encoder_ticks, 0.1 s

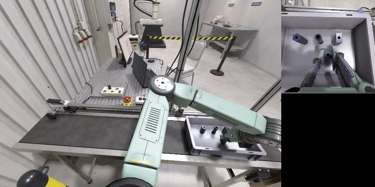R joints 24 102 94 112 106 87 -117, 401 -517 67, 37 -25 -89, -37 -92 11, 19. Torso joints 611. Base. Camera 239 -21 582, 75 -19 -63, -25 -97 0
2320,3214,3123,3317,3257,3034,721,19,611,0,0,2048

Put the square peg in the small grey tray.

2320,3214,3123,3317,3257,3034,721,44,611,0,0,2048
